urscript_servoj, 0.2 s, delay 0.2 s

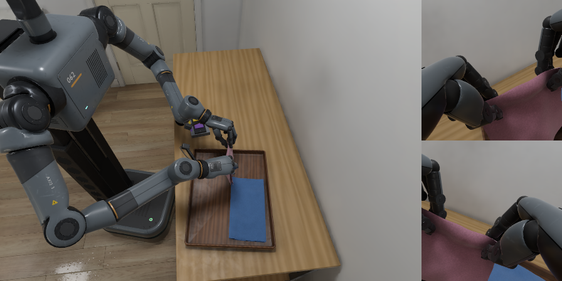R joints 23 47 -57 100 -15 -25 90, 592 -60 146, 31 41 -86, 90 16 41, 0, tips 17 36 124, 24 52 125, 6 49 125, -14 43 56. L joints 18 37 -55 102 -26 -43 95, 580 41 144, 41 -33 -85, -91 -7 -41, 0, tips 17 -35 124, 24 -52 125, 6 -49 126, -14 -42 56. Torso joints 767. Base. Camera 606 -528 953, -11 58 -81, 99 17 -1
servoj([0.4048, 0.8157, -1.0002, 1.7540, -0.2556, -0.4412, 1.5655]) # right
rq_move(255) # right
set_thumb([0.017, 0.036, 0.124]) # right
set_index([0.024, 0.052, 0.125]) # right
set_middle([0.006, 0.049, 0.125]) # right
set_ring([-0.014, 0.043, 0.056]) # right
servoj([0.3063, 0.6372, -0.9632, 1.7820, -0.4573, -0.7577, 1.6624]) # left
rq_move(255) # left
set_thumb([0.017, -0.035, 0.124]) # left
set_index([0.024, -0.052, 0.125]) # left
set_middle([0.006, -0.049, 0.126]) # left
set_ring([-0.014, -0.042, 0.056]) # left
set_torso([0.767])
set_base([0.000, 0.000, 0.0000])

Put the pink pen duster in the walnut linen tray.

servoj([0.3586, 0.8115, -0.9867, 1.7608, -0.3034, -0.4298, 1.5782]) # right
set_thumb([0.022, 0.070, 0.109]) # right
set_index([0.023, 0.034, 0.117]) # right
set_middle([0.006, 0.032, 0.115]) # right
set_ring([-0.013, 0.043, 0.056]) # right
servoj([0.2824, 0.6457, -0.9813, 1.7904, -0.5036, -0.7575, 1.6995]) # left
set_thumb([0.021, -0.069, 0.109]) # left
set_index([0.022, -0.032, 0.116]) # left
set_middle([0.006, -0.032, 0.115]) # left
set_ring([-0.013, -0.043, 0.056]) # left
set_torso([0.766])
set_base([0.000, 0.000, -0.0001])
